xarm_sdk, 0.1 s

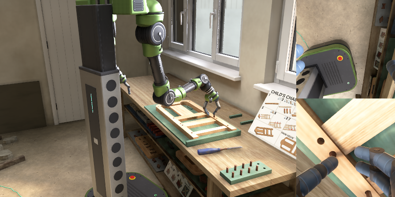R 561 -249 61, 2 -1 -100, -63 77 -2, 22, tips 0 -19 144, 12 20 147, -12 20 146. L 275 401 114, 0 0 -100, 94 -35 0, 111, tips 0 65 146, 12 -63 147, -12 -63 147. Base. Camera -852 -1361 774, 59 74 -32, 78 -63 -3
right.set_servo_cartesian([561.2, -249.2, 60.6, -179.0, 0.4, -140.6])
right.set_gripper_position(146)
right.move_thumb(0.0, -18.6, 144.3)
right.move_index(11.5, 20.1, 146.6)
right.move_middle(-11.5, 20.4, 146.5)
left.set_servo_cartesian([274.8, 401.1, 114.1, -179.7, -0.1, 69.3])
left.set_gripper_position(748)
left.move_thumb(0.0, 64.9, 145.6)
left.move_index(11.5, -63.1, 146.7)
left.move_middle(-11.5, -63.2, 146.8)
base.move(0.0, 0.0, 0.0)

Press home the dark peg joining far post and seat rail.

right.set_servo_cartesian([559.3, -248.5, 50.3, -180.2, 0.2, -140.5])
right.set_gripper_position(197)
right.move_thumb(0.0, -26.6, 147.3)
right.move_index(11.5, 20.8, 146.7)
right.move_middle(-11.5, 20.5, 146.4)
left.set_servo_cartesian([275.5, 400.8, 114.3, -179.6, -0.2, 69.3])
left.move_thumb(0.0, 64.9, 145.7)
left.move_index(11.5, -63.3, 147.0)
left.move_middle(-11.5, -62.9, 146.5)
base.move(0.1, -0.2, 0.0)
